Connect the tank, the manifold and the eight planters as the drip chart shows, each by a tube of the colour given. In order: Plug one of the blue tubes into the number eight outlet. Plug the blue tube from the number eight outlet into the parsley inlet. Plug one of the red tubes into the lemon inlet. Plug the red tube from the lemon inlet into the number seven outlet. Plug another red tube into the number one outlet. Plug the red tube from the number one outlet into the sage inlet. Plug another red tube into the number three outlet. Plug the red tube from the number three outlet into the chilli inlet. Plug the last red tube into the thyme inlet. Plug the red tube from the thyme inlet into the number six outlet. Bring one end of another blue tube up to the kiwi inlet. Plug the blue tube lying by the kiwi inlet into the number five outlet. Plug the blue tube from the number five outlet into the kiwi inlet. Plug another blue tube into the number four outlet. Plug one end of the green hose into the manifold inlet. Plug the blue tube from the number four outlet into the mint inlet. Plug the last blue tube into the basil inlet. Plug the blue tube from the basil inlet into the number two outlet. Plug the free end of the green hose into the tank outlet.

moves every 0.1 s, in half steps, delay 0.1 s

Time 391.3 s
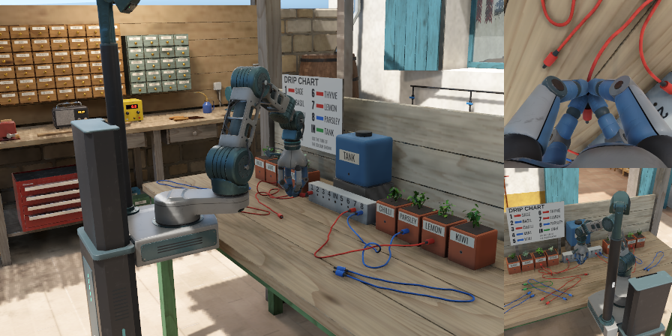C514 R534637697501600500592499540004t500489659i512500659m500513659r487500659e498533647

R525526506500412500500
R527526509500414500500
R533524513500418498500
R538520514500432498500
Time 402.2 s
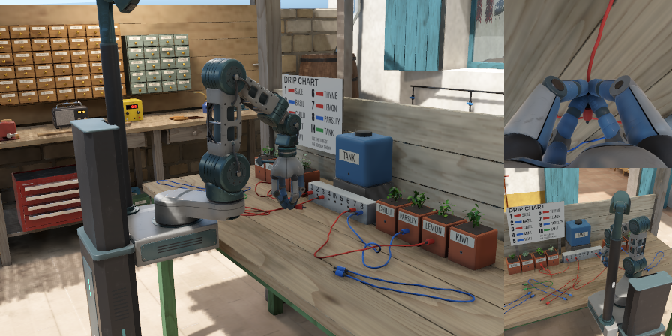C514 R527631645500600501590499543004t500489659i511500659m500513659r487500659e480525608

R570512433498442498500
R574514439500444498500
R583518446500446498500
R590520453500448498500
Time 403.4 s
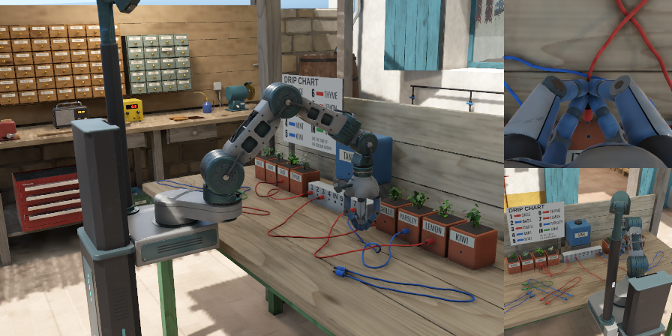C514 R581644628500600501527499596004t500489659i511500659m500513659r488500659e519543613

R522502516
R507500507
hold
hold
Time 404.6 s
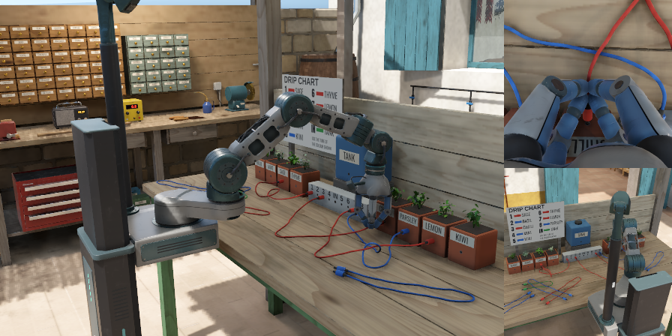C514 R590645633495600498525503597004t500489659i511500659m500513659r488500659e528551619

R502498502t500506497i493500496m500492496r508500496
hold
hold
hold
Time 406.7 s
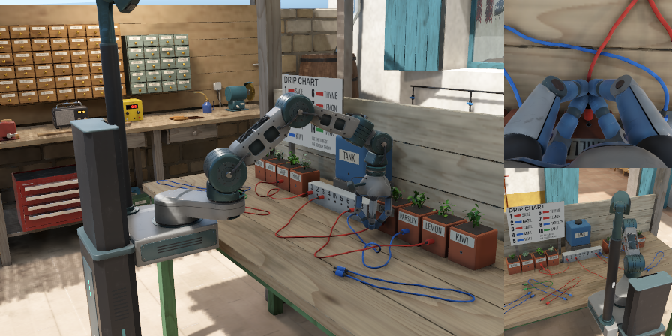C514 R590646633495600498525503597004t500489658i512500658m500513659r488500659e529552619

R502500502
R494500499
R487498493m500490495
R485496491i492500496m500491496r508500496
R491494493i493500496m500492496
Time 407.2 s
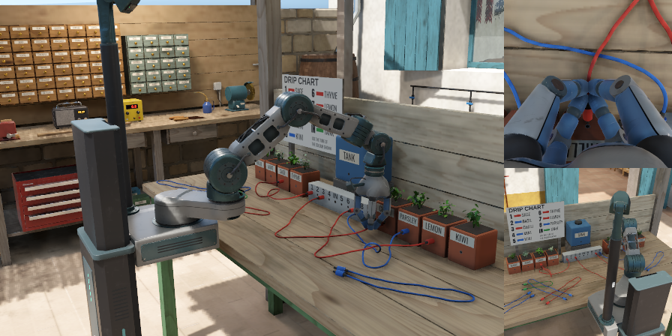C514 R589646632496600498524503597004t500489658i511500659m500513659r488500659e528550618

R498496498
hold
hold
R500500502
R503500506
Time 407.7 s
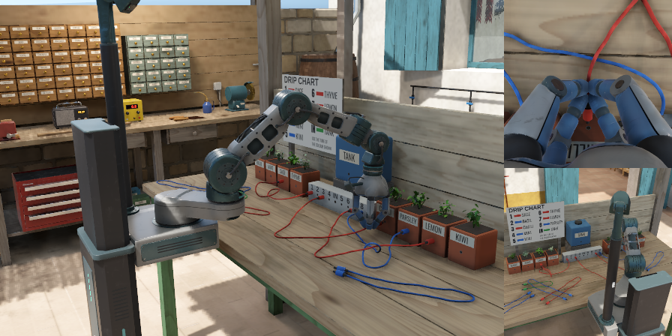C514 R588645631496600498525503597004t500489658i512500658m500513659r488500659e527549618

R507498507
R511498507
R511500505
R508502503
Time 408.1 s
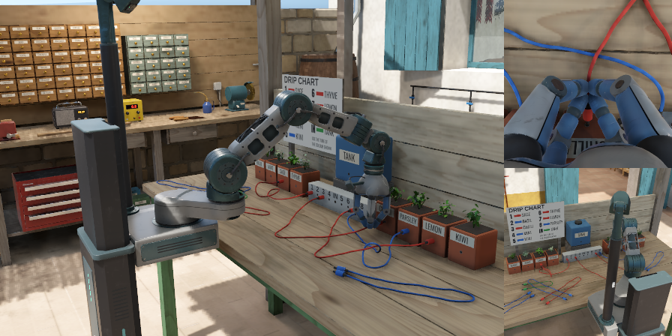C514 R589645633496600498524503597004t500489658i512500658m500513659r488500659e528550619

hold
hold
hold
R504500502501500494500i492500496m500491496
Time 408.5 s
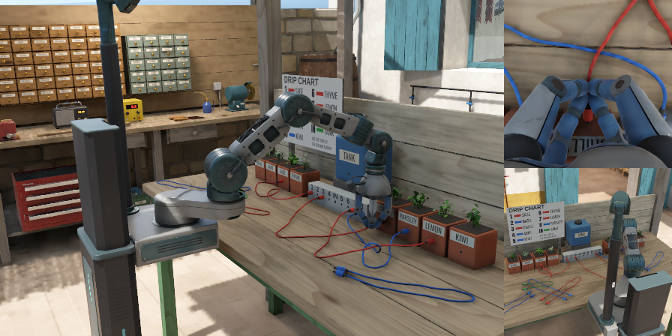C514 R590645633496600498525503597004t500489658i512500658m500513659r488500659e528551619

R508500503505500489500i491500496m500490495r509500495
R511500505507500487500t500507497
R511502505507500487500t500508496i490500495m500489494r511500495
R511500509507500487500i488500494m500487494r512500494
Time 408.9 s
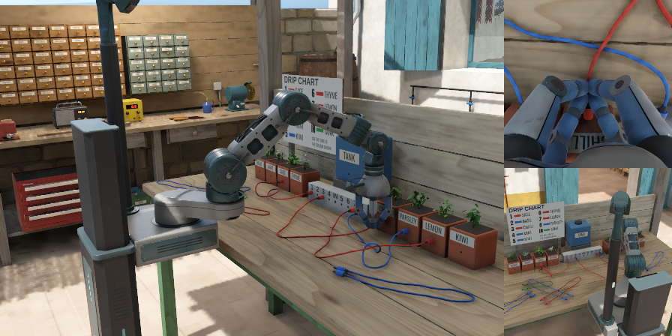C514 R591645633502600501525498597004t500490659i511500659m500513659r488500659e527549618

R513498511507498487500t500509495i487500493m500486493r513500493
R515498511t500510495i485500492m500485492r514500492
R517498510t500511494i484500491m500484491r516500491
R515500511502500496500i483500491m500483491
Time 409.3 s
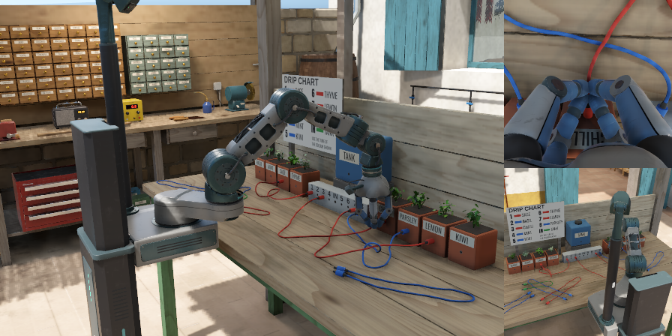C514 R593645634508600504524494597003t500490658i511500659m500512659r488500658e525548616

Rr516500491
hold
hold
R504498504t500517490i475500484m500474484r525500484
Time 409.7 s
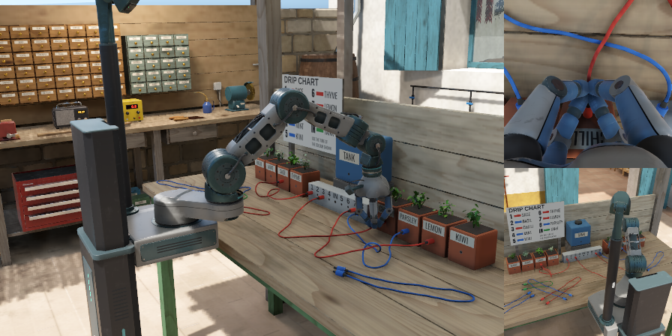C514 R593645634508600505524494597003t500490658i511500659m500512659r488500658e525548616

R496498498t500520487i469500479m500469479r531500479
R496498498t500513491i478500485m500477485r522500485
R498500500500500500500t500499497i496500494m500495494r505500494
R500500500t500489500i509500499m500507499r492500499
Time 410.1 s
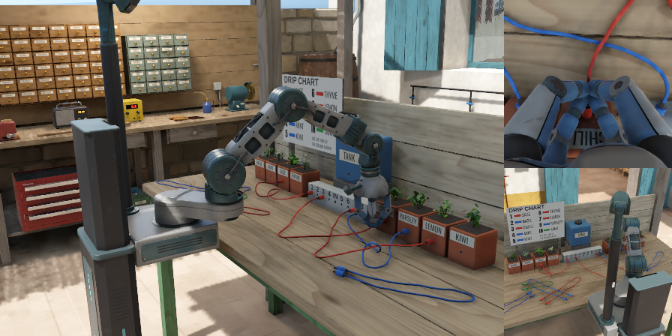C514 R592645634509599505524493597002t500491657i510500658m500512658r489500658e524547616

Rt500488501i511500500m500509499r490500499
Rt500488502i512500501m500509500r490500500
Rt500496501i508500501m500506500r494500501
Ri502500500m500502500r499500500
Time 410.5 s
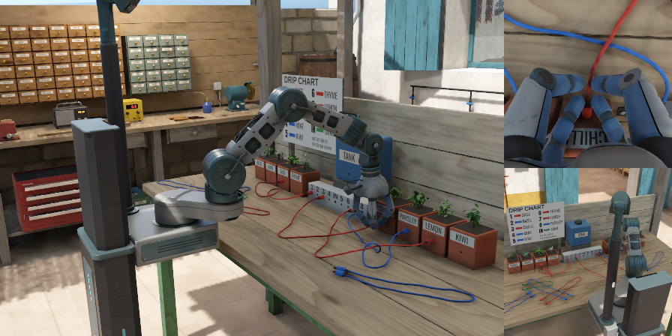C514 R592645635509599505524493597023t500478657i521500657m500521657r479500657e524547616

R498496500r500500501
R484482502t500501500
R462466506m500499501
R434462520
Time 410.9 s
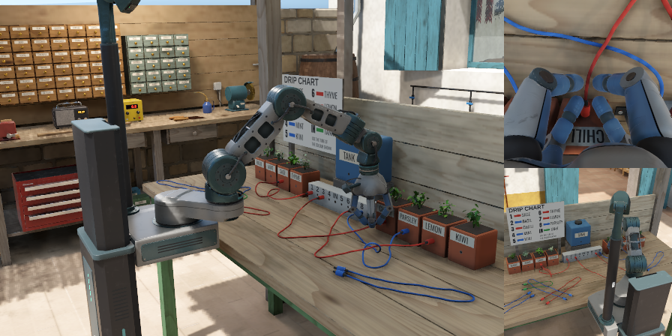C514 R590643635509599505524493597024t500479658i522500657m500522657r479500658e522545615

R409466539
R397472554500498502500
R393478558500492502500e428464501
R393484558498482502500
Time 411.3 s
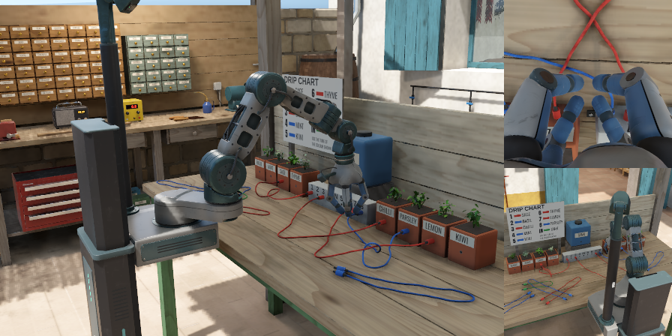C514 R570636643510599505523493597023t500479658i521500657m500521658r479500658e509535615

R395486556498474502500
R401488560498468504500
R406490563498464504500
R406490565498460504500
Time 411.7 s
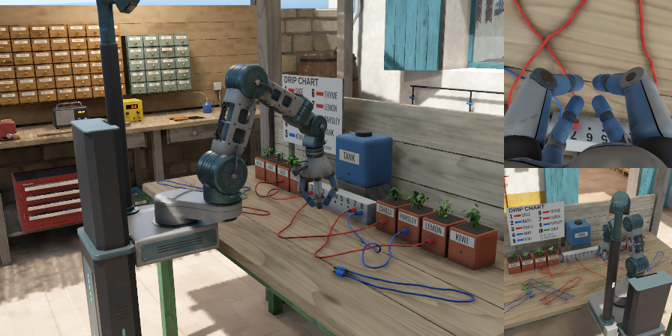C514 R549633656508600506503494600023t500479658i521500657m500521658r479500658e495530616

R404490567498458504500
R404490567498456504500
R406490565498454502500
R408490563498452502500
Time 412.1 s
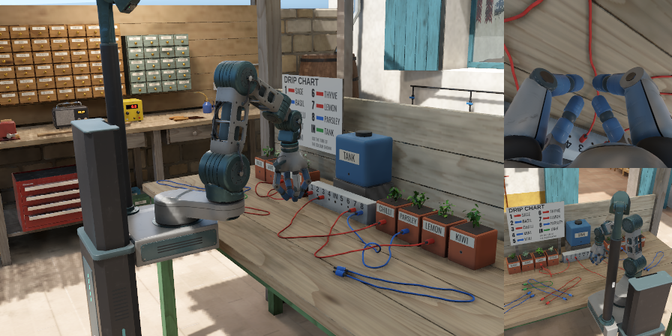C514 R528631670505600506472495596023t500479658i521500657m500521658r479500658e487527618

R410490563498450502500
R412490563496450502500
R412492563496450502500
R412494565498452502500
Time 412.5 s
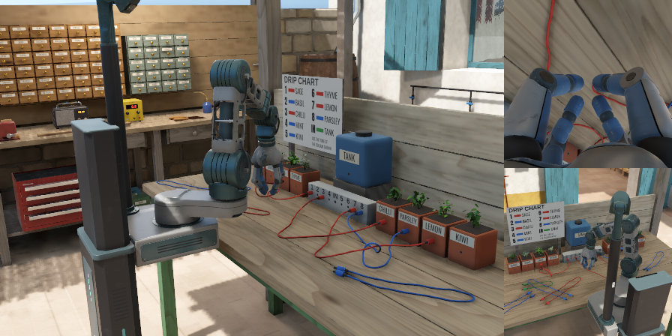C514 R508628683502600505439497579023t500479658i521500657m500521658r479500658e484526622

R412496569498452502500
R412496567498450500500
R414496565496450500500
R416496564498452500500
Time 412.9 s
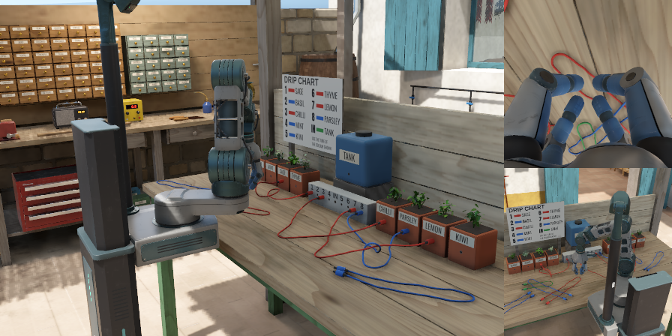C514 R489628697500600503415498552023t500479658i521500657m500521658r479500658e482527631

R416496566498454500500
R412496571498456500500
R409496573498458500500
R407496573498460500500e471518573
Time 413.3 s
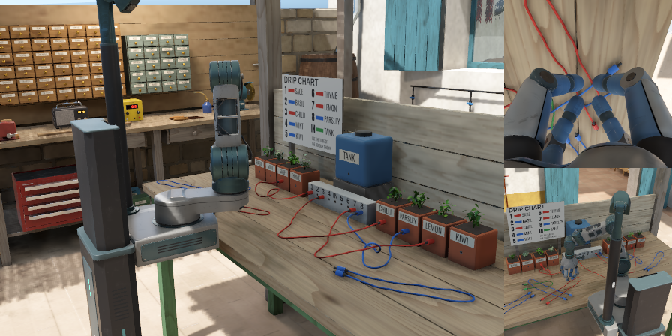C514 R471627712499600501402499521023t500479658i521500657m500521658r479500658e478528645

R407496573500462500500e467522572
R409498573500464500500
R411498573500470500500
R418498566500480500500
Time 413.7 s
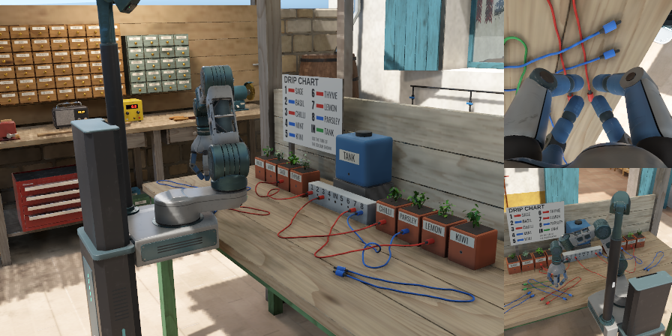C514 R451626727500600499400500493023t500479658i521500657m500521658r479500658e471532662

R431496555502488500500
R448498541502494500500
R463500530
R479500516
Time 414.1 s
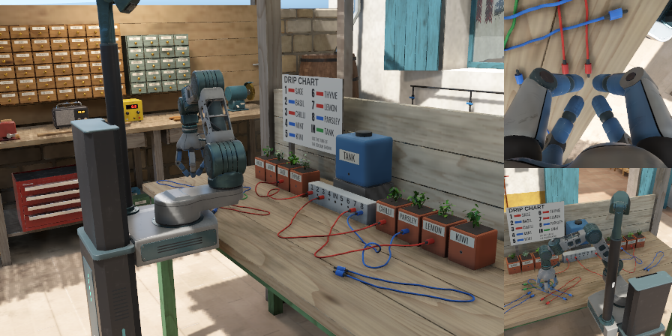C514 R437625738500600499401500485023t500479658i521500657m500521658r479500658e462536674

hold
hold
hold
R511520491
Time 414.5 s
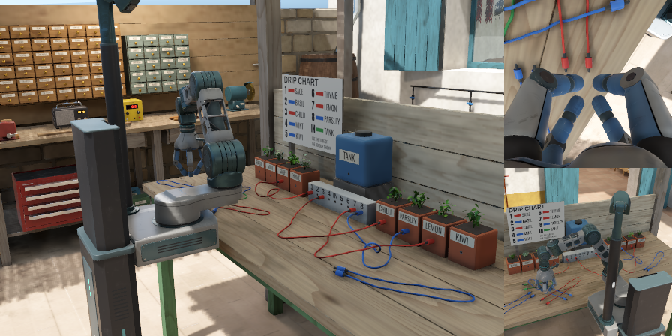C514 R435625739500600500401500485023t500479658i521500657m500521658r479500658e461537676

R524546482500498500500
R534568475500494500500
R534580477500494500500
R526580481
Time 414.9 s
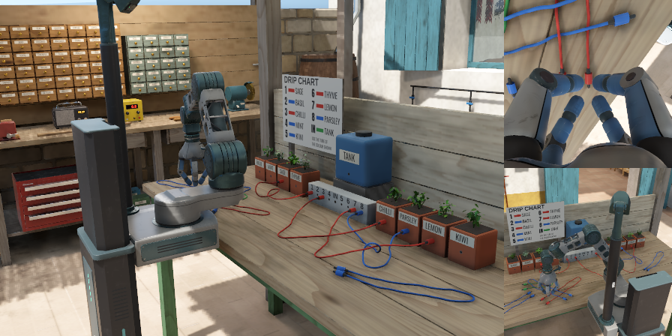C514 R440636736500600499402500482023t500479658i521500657m500521658r479500658e462538676

R519570488
R509554493
R504540496
R500532498502498500500
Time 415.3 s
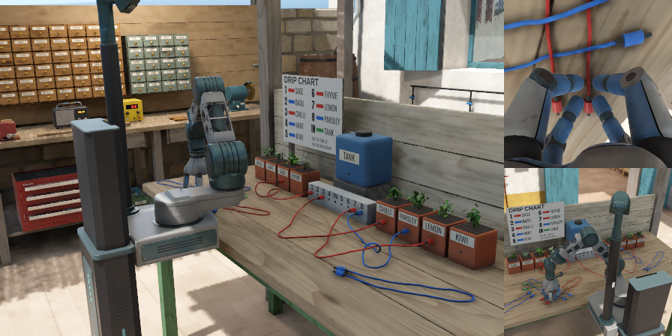C514 R444650733500600499402500482023t500479658i521500657m500521658r479500658e463541679

R500528500
R500518498500500500500
Rt500505500i496500501m500495500r505500500
hold
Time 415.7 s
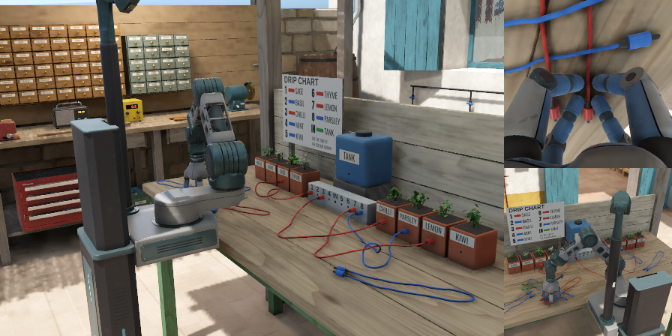C514 R444653733500600501402500481022t500479657i521500657m500520657r479500657e462543680

Rt500505500i496500500r505500500
Rt500505500i495500500m500495500r505500500
Rt500505500m500495500r505500500
Rt500505500i496500500r505500500
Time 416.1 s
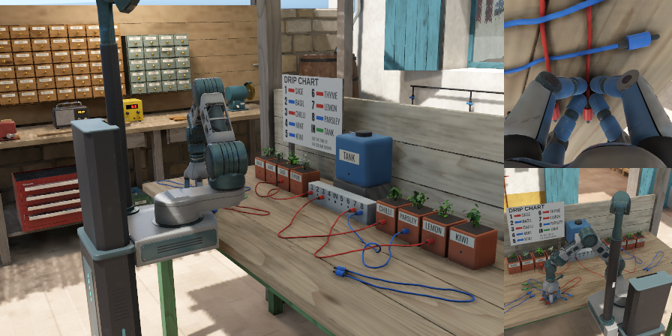C514 R444653733500600500402500481010t500486657i517500657m500515657r485500657e462543680

Rt500505500i495500500m500495500r505500500
Rt500506500i495500500m500494500r506500500
Rt500506499i494500499m500493499r507500499
Rt500504499i493500499m500498499r508500499
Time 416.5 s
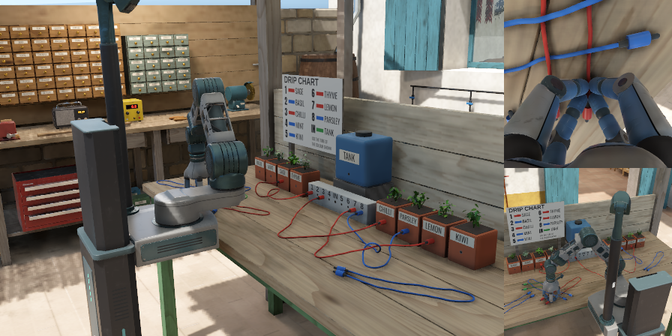C514 R444653734500600501402500481006t500489659i515500659m500514659r486500659e462543680

Rt500503498i491500498r509500498
Rt500504498i496500498m500495498r506500498
R502518496t500507497i491500496m500490496r509500495
R502508498
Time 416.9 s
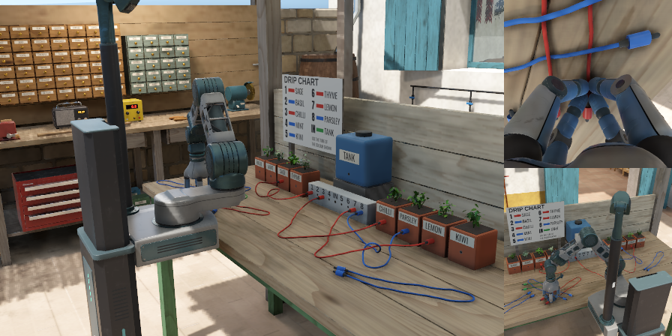C514 R444653734500600501402500481006t500489659i514500659m500514659r487500660e462543680

R502496498i491500496
R502484498
R500470500
R500460500
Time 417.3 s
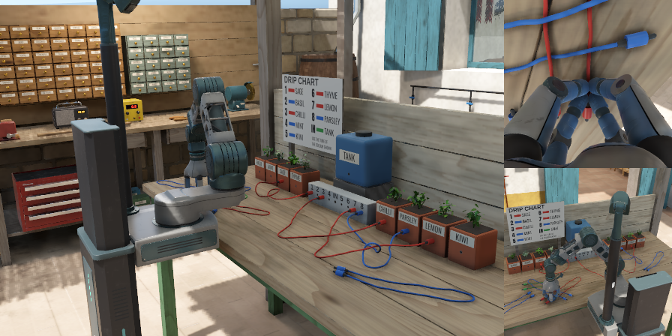C514 R444651733500600500402500481005t500490659i513500659m500514659r487500659e462542679

R500460500
R500474500
Rr509500496
Rt500507497
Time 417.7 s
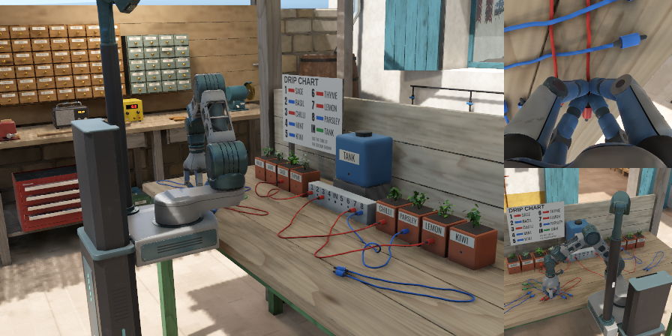C514 R444644733500600500402500481005t500490659i513500659m500514659r487500659e463539676

hold
hold
Rm500490496
hold
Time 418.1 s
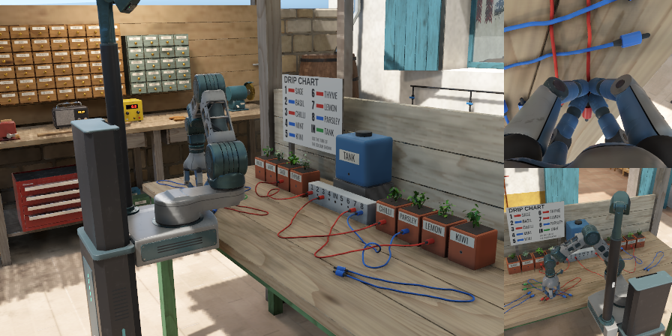C514 R444644733500600500402500481004t500490659i513500659m500514659r487500659e463539677

R508494501500502500500
R524482502500508500500
R544472502500520502500e528498479
R560470500500538502500
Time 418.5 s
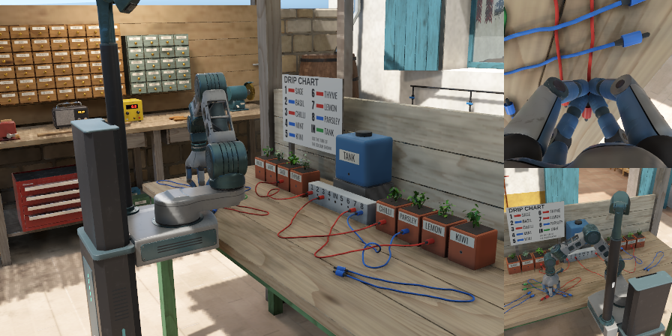C514 R446642734500600500401500484004t500490659i513500659m500513660r488500659e465539676

R572474499502552500500
R577482503502562500500
R578488501500568502500
R576492501500570502500
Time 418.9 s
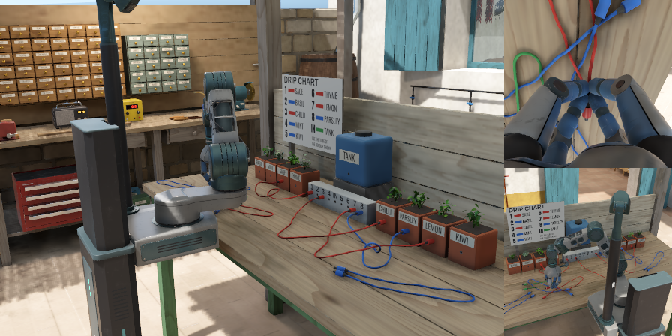C514 R462637734499600501403499526004t500490659i513500659m500513660r488500659e472537671

R572496501502572500500m500490495r510500495
R570500501502572498500t500508496i490500495m500489495
R570502499502572500500r511500495
R570504499502574500500
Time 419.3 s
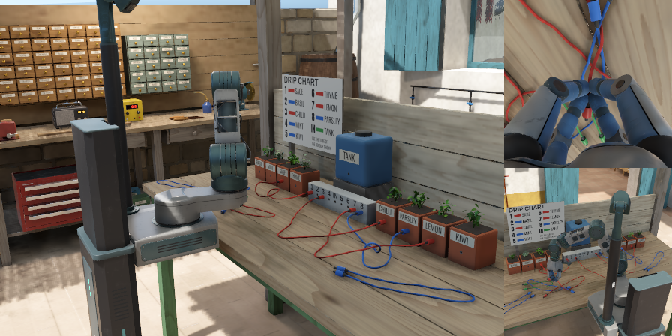C514 R478636735500600502430498571004t500490659i513500659m500513660r488500659e478537669

R572504499502574498500
R573506503502572498500m500489494
R573508505504570498500
R577512505504568498500
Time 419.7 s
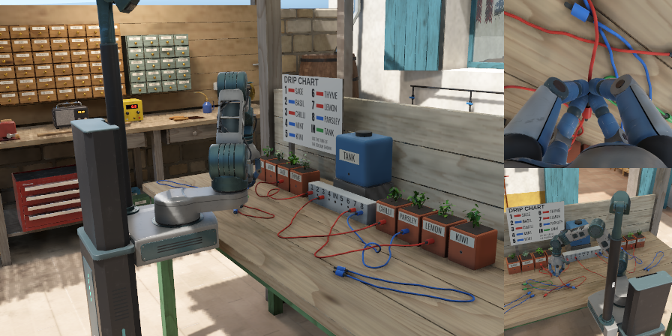C514 R494637735502600503477497597004t500490659i513500659m500513659r488500660e483538669

R579516506502564498500
R582522512502556500500
R580526518502542498500
R577528523500522498500
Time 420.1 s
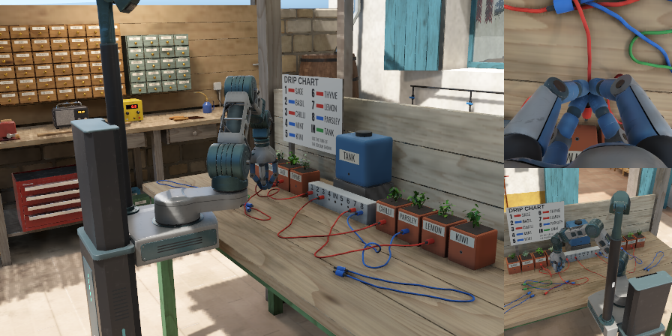C514 R511641737504600503522496598003t500490659i513500659m500513659r488500660e489541673

R563522526i491500496m500490495r510500495
R548514523i490500495m500489495r511500495e524532520
R530504515i491500496m500490495r510500495
R513500507t500507496i492500496r509500495
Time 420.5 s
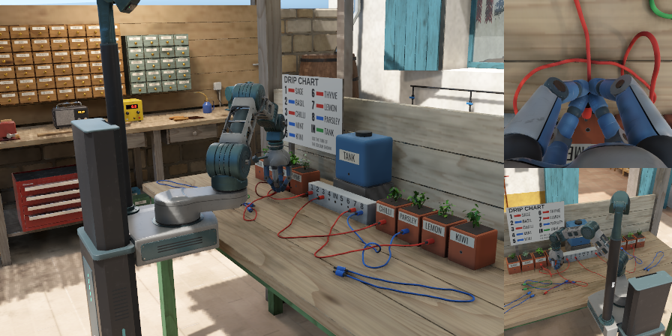C514 R523645742505600502527497596004t500490659i513500659m500513659r488500660e496548680

hold
R500500500t500507497
R502500498502500500500
hold
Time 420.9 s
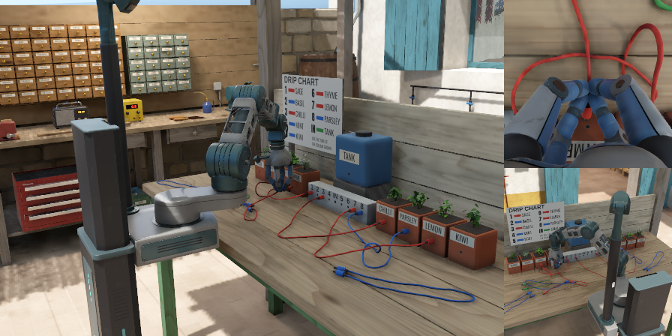C514 R524645743505600503527496596003t500491659i513500659m500513659r487500659e497550680

hold
R507496505496492504500
R515494509495486509500
R519496508497490506500
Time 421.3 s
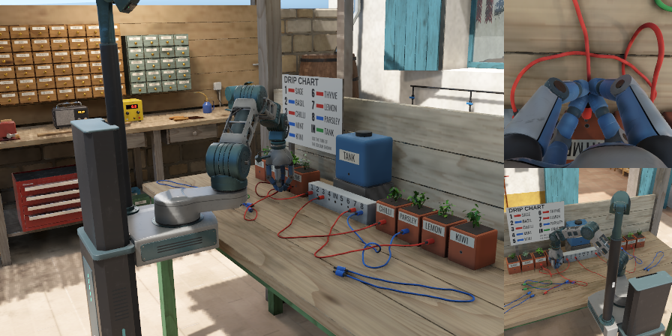C514 R525645743504600502525497597003t500491659i513500659m500513659r487500659e497550680

R513498505498496502500
R509498505
R509500505
R506500503
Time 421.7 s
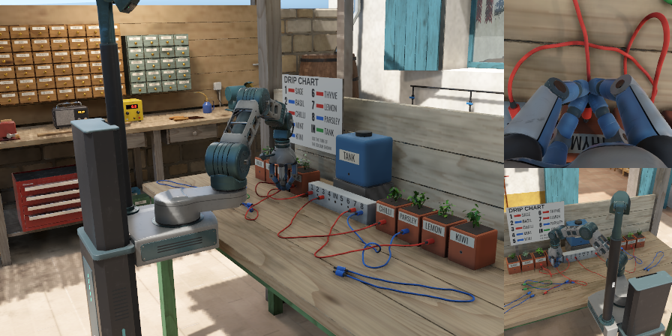C514 R528644744501600500521499598003t500491659i513500659m500513659r487500659e500552683

hold
hold
hold
R504500502502500498500
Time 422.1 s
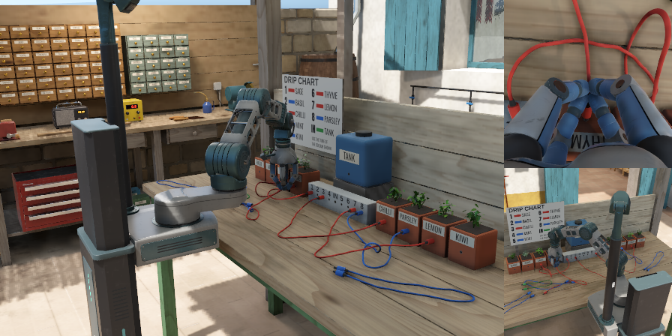C514 R528644745501600500521500598003t500491659i513500659m500513659r488500659e500553683

R508502503503500494500t500507496i491500495r510500495
R510502503505500491500t500508496i490500495m500488495r512500495
R513500505505500491500t500509495i488500494m500487493r513500493
R513498505505500491500t500510494i487500493m500485492r515500492
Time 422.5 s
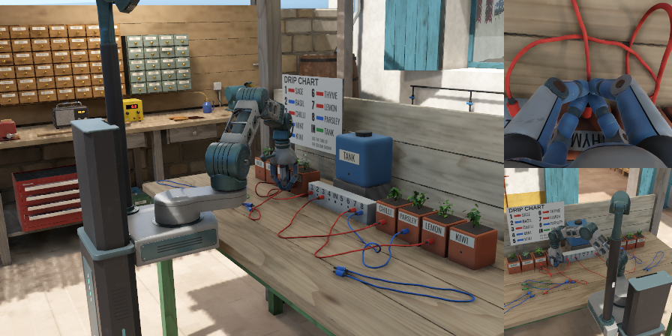C514 R529645745505600503520496598003t500491659i512500659m500513659r488500659e499552683

R517500504505502491500t500511494i485500492m500484491r516500491
R519500506t500512494i484500492m500483491r517500491
R521500508t500512493i483500491m500482490r518500490
hold
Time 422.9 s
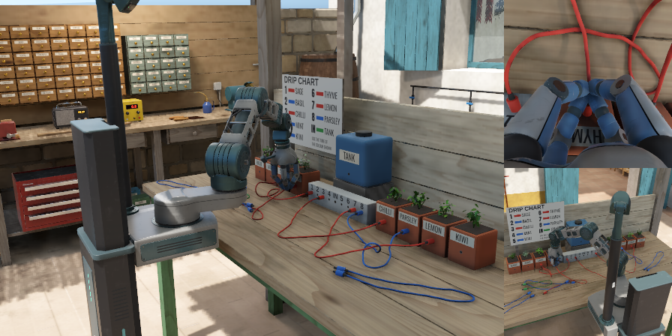C514 R531645746508600504520494598002t500491659i512500658m500512659r488500659e498552682

hold
hold
R504500500t500515492i480500488m500478487r522500487
R497502494t500518489i475500484m500473483r527500483
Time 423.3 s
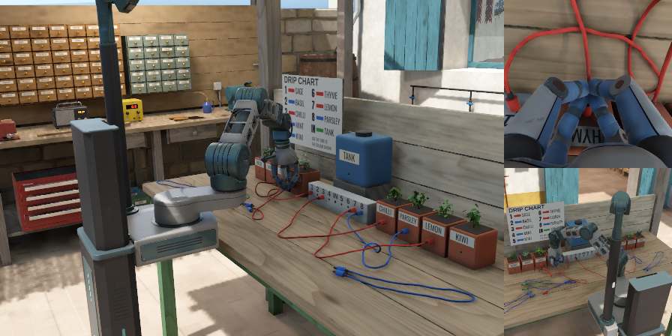C514 R531645746508600504520494598002t500491658i512500658m500512659r488500659e499552683

R497502494t500511493i482500489m500481488r519500488
R498500496500500500500t500498497i498500496m500496495r503500495
R500500498t500488500i508500499m500507498r492500498
Rt500487500i510500500m500509499r491500499
